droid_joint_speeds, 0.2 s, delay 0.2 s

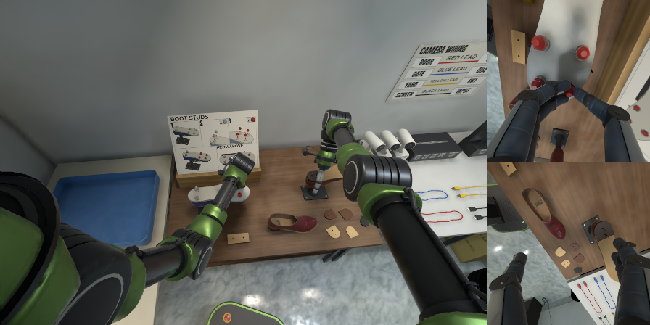R joints -9 62 12 6 -114 10, 673 -116 1089, 0 0 -100, 100 0 0, 126, tips 0 -75 146, 12 74 147, -12 74 147. L joints -7 17 72 -25 -59 -137, 621 197 964, -3 -1 -100, 87 48 -3, 4, tips 0 15 144, 12 -6 145, -12 -6 145. Torso joints 844. Base. Camera 108 22 1841, 58 17 -80, 28 -96 0

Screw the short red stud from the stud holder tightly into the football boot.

[0.00, 0.01, -0.02, 0.00, 0.01, 0.00, 0.00, 0.000, 0.000, 0.000, 0.000, 0.000, 0.000, 0.000, 0.000, 0.000, -0.03, 0.05, -0.04, -0.18, -0.19, 0.38, 0.95, 0.000, 0.027, 0.007, 0.000, -0.016, 0.007, 0.000, -0.022, 0.007, 0.000, 0.000, 0.000, 0.00]
